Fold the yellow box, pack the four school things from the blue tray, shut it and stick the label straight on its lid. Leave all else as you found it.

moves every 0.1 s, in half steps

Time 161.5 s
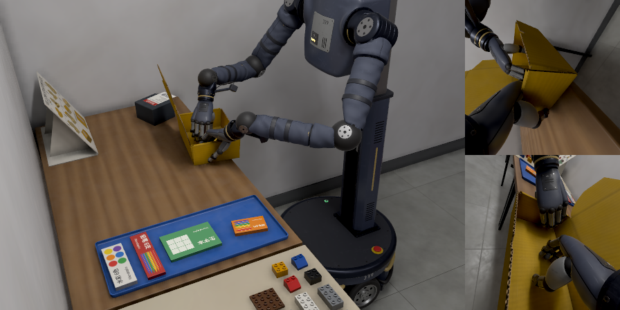C531 R464731659500600499480499402041t515519624i521574626m504575626r488574621l473577609e511697747 L467731622444580479535500406004t517457622i521439624m504437624r487437622l473436609e574691582

hold
Rm500499500
R496488498 L499528491
R496454498 L499524491
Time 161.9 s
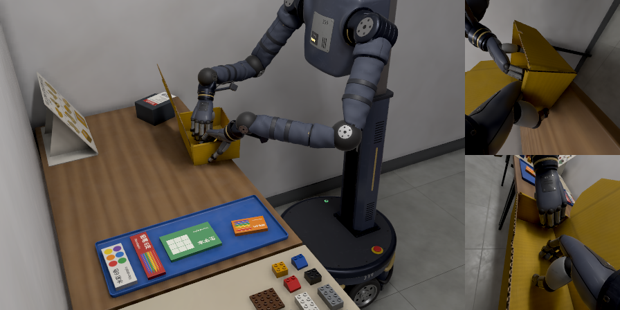C531 R464729659500600499480499402041t515519624i521574626m504575626r488574621l473577609e511697747 L467731621443580479534500406004t517457622i521438624m504437624r487437622l473436609e574691581

R494424499 L498520494t503470483r501506498
R494414499 L498514497
R496414500e471480488 L498510497
R494412499e470478483 L498508497
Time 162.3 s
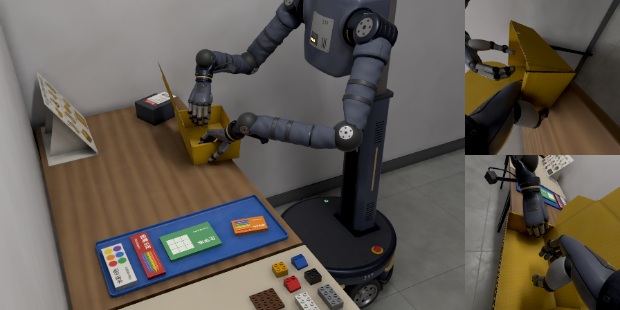C531 R464710659500600499480499402040t515519624i521574626m504574626r488574621l473577609e505693746 L467730621442578479534500406004t518457622i521438624m504437624r488438622l473437609e575691581

R500426512e476480496 L490506480
R513456542 L478508447499496506500
R523482569502500499500 L468508421498494504500
R526490578 L466508413498494504500
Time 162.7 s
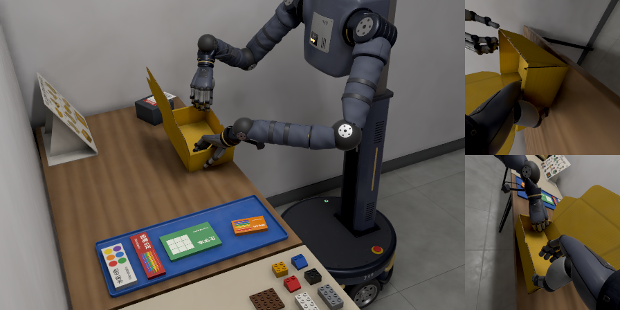C531 R467701669500600499480499402040t515519624i521574626m504574626r488575621l473577609e504690751 L462730609442578477537500407003t519456622i521437624m504439624r488441620l473437609e573688578

R526492578 L464506414498494504500i499519493m501506498
R530494576 L467506414499494503500
R531494575 L467506414499494503500
R530494576 L468502416499494503500t500472483r500501500
